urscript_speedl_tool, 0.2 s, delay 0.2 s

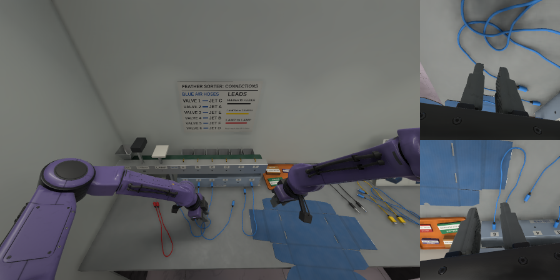R 275 544 290, -3 99 17, -98 0 -18, 30. L -21 689 298, 37 93 -2, 5 0 100, 20. Base. Head 0 38. Camera 787, 0 62 79, 100 0 0

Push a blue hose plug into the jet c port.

speedl(in_tool([0.000, 0.000, 0.000, 0.00, 0.00, 0.00]), a=5) # right
rq_move(173) # right
speedl(in_tool([0.004, 0.009, -0.014, -0.22, 0.02, -0.55]), a=5) # left
rq_move(187) # left
set_base([0.000, 0.000, 0.00])
set_head([0.00, 0.00])
